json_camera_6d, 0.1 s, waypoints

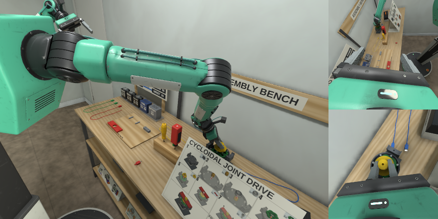R 305 188 894, 61 73 31, -14 49 -86, 26. L -441 -391 884, 71 70 -2, -64 64 -42, 110. Base. Camera 721, 4 -87 -50
{"right": {"position": [0.305, 0.188, 0.894], "rotation": [0.783, -0.477, -0.399, -0.142, 0.487, -0.862], "gripper": 0.026}, "left": {"position": [-0.441, -0.391, 0.884], "rotation": [0.280, -0.315, -0.907, -0.643, 0.640, -0.421], "gripper": 0.110}, "base": [0.000, 0.000, 0.000]}

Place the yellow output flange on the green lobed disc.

{"right": {"position": [0.305, 0.193, 0.897], "rotation": [0.782, -0.478, -0.399, -0.142, 0.486, -0.862], "gripper": 0.016}, "left": {"position": [-0.442, -0.391, 0.884], "rotation": [0.279, -0.315, -0.907, -0.643, 0.641, -0.420], "gripper": 0.110}, "base": [0.000, -0.001, 0.001]}
